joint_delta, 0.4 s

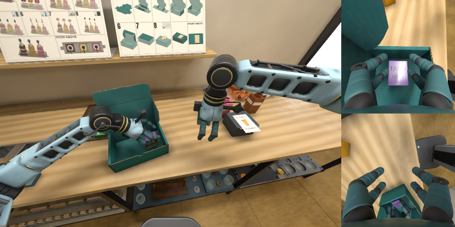R joints 116 42 -100 113 111 -90 -103, 407 -128 159, -1 -1 -100, -99 14 1, 57, tips 19 -36 131, 19 36 131, -19 36 131, -19 -36 131. L joints 42 55 -45 124 -101 64 -102, 447 79 76, 26 -63 -73, -93 -38 0, 43, tips 19 30 131, 19 -29 131, -19 -27 131, -19 28 131. Torso joints 570. Base. Head 0 43. Camera 136 0 495, 73 0 -68, 0 -100 0

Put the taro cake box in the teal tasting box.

R500500500500500500500499t500500500i500500500m500499500r500500500 L500500500500500500499541t500520500i500479500m500494500r500506500 B500500500
